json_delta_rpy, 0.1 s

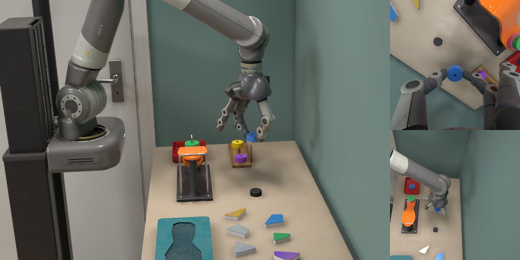R 552 -96 153, 0 0 -100, -63 78 0, 33, tips 0 -29 176, 30 106 172, 0 27 178, -30 95 176. Camera 374 -1842 755, 1 95 -32, 100 -2 -4

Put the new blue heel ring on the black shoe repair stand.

{"arm": {"position": {"x": -12.6, "y": 5.6, "z": 6.9}, "rotation": {"roll": -0.1, "pitch": -0.4, "yaw": 0.5}, "grip": 0.12}}
